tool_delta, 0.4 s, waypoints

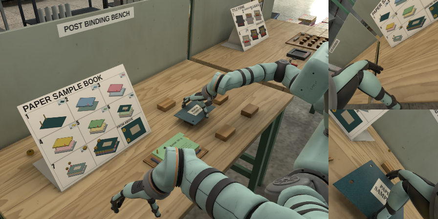R 141 668 998, 1 100 6, -78 -2 63, 81, tips 13 -21 97, 18 100 98, 3 101 99. L -59 567 420, 0 100 0, 98 0 -21, 81, tips 13 10 103, 18 -89 104, 3 -90 105. Base. Camera 711, 1 55 84, 100 -1 0

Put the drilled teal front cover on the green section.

R553480467501501501500t500501501i500497501m500499500 B500500500
